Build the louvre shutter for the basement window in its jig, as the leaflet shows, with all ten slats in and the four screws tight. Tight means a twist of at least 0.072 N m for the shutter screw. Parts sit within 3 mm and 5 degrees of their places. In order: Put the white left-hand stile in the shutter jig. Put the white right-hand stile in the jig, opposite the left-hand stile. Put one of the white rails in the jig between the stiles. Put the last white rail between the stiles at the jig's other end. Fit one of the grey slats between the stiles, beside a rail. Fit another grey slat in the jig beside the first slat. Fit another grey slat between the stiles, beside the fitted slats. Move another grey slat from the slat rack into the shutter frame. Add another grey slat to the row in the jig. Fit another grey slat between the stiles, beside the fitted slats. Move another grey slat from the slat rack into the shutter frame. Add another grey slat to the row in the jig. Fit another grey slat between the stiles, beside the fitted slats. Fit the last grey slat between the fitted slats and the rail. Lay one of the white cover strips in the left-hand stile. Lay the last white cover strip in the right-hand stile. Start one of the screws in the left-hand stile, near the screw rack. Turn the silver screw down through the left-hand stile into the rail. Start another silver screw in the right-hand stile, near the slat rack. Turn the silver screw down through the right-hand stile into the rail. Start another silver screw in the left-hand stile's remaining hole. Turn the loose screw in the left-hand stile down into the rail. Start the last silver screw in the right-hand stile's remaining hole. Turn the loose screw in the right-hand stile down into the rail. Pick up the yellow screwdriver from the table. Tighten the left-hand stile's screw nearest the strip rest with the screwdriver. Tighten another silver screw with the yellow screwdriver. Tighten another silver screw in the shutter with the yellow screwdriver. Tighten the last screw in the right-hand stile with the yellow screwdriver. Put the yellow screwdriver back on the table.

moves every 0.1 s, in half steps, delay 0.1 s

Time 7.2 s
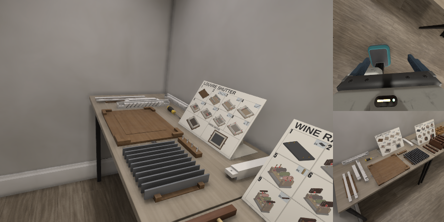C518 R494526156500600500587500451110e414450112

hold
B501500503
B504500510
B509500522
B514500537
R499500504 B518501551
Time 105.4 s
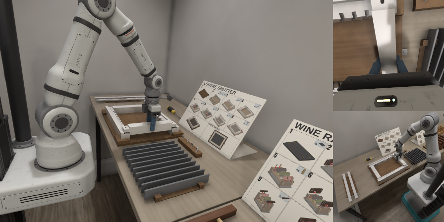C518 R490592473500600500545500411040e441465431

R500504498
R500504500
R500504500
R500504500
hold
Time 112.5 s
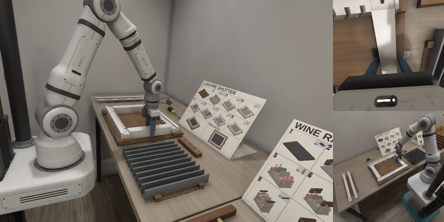C518 R490597473500600500545500411054e445467434

hold
R500492500
R500482500500500500463
R500464500
R500450500
R501444496
R502448489
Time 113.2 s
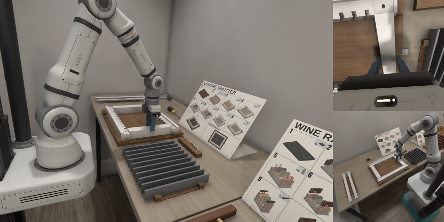C518 R490591473500600500545500411041e441465431

R504462475
R505478459
R506494444
R509504437
R508508433
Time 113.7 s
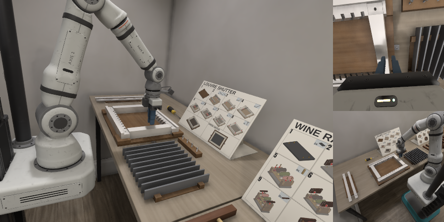C518 R491583465500600500545500411017e435462423

R508508431
R508506431
R508508433
R509510435
R509514439498500500500
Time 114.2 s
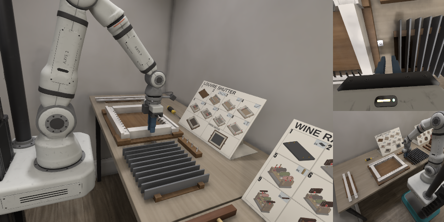C518 R492585447500600500545500411017e433461417

R504522455
R502532475
R500532490
R499528496
R500516500
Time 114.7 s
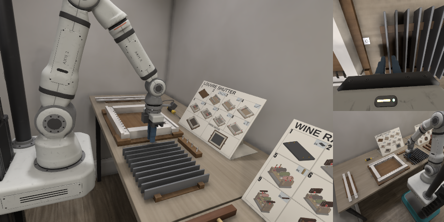C518 R493591438500600500545500411017e437462416

hold
R500500500
hold
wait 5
R500506500
R500512500
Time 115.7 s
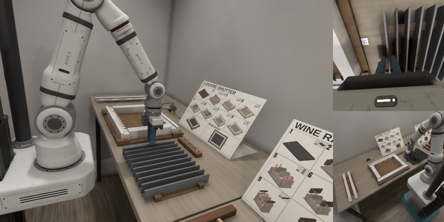C518 R493593437500600500545500411017e439462417

R500518500
R500520500
R500518500
R500514500
hold
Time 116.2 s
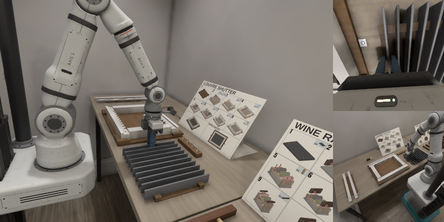C518 R494598438500600500545500411017e442463418

hold
hold
R500500500500502500483
hold
hold
hold
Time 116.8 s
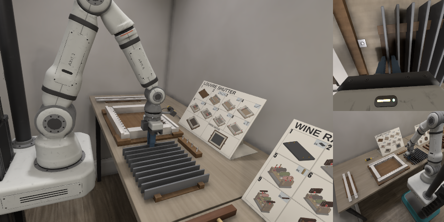C518 R493598438500600500544500410011e443464419

hold
hold
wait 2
R500482498
R500464498
R497444505502500500500
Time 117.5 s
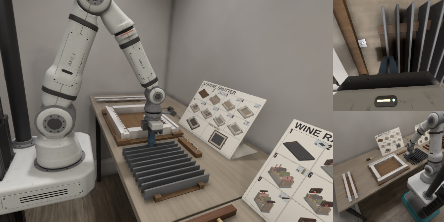C518 R493598438500600500544500410005e442463418

R495438515504500501500
R487444539509500504500
R477458561514500508500
R470472581516500509500
R466480592520500511500
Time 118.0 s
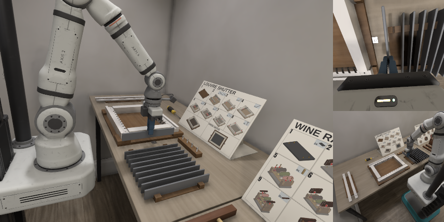C518 R491584445497600505544506410005e431460415

R464484596522500510500
R465484598523500512500
R465484598523498512500
R463488600523500512500
R465492600522500510500
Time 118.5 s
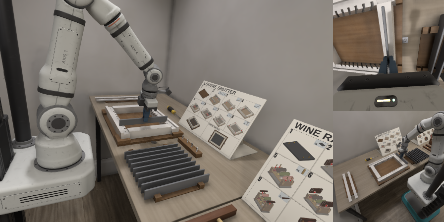C518 R482579469488597522543525413005e431461418

R465496598523500512500
R465498598523500512500
R463500598523500512500
R463502596522500510500
R464506596524500510500
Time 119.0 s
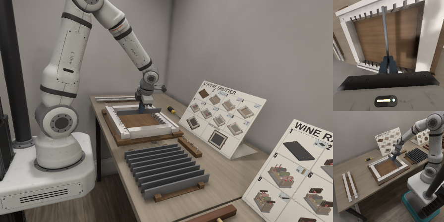C518 R473578495479589540540545420005e434462426

R464510596523500512500
R465510598523500512500
R465510598523502512500
R466510592522502510500
R471518576518500507500
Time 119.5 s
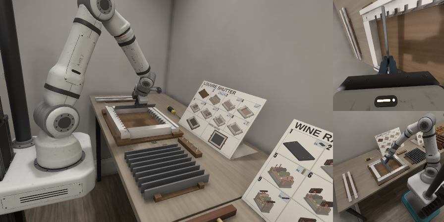C518 R464580520471578556534563430005e440467438

R478526557511500506500
R486532535
R493532519502500502500
R497520507502500500500
hold
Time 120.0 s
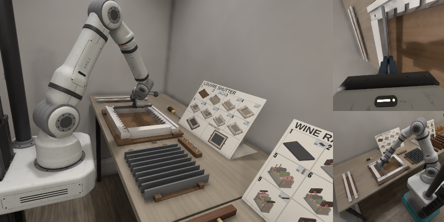C518 R459586533468571563531571436005e444473448

hold
hold
hold
R500500500
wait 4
R500502500
R500504502
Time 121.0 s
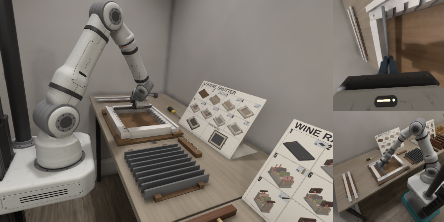C518 R459587533468571563531571437005e444473449

R500506502
R498506502
R498506500
R500506502
R500506502
